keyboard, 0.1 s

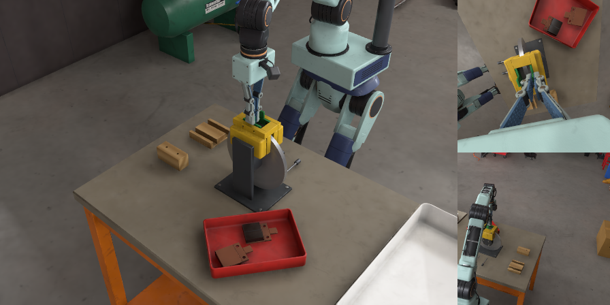R 45 772 1102, -1 100 0, -67 0 -74, 4. Camera 1839, -1 63 78, 100 2 0

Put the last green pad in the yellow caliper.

> f2 w1 x4
